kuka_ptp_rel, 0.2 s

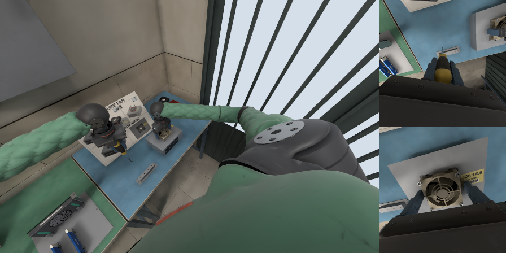R joints 35 47 -53 116 55 -97 39, 632 -228 93, 0 0 -100, 27 -96 0, 98. L joints 70 34 -81 127 75 -97 77, 557 18 260, 0 -1 -100, -22 -97 1, 29. Torso joints 880. Base. Head -38 50. Camera 125 -50 775, 50 -40 -77, -62 -79 0

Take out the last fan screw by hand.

R: PTP_REL {A1 0.18, A2 0.05, A3 0.16, A4 0.32, A5 0.26, A6 -0.36, A7 0.17}
L: GRIP(0.0)
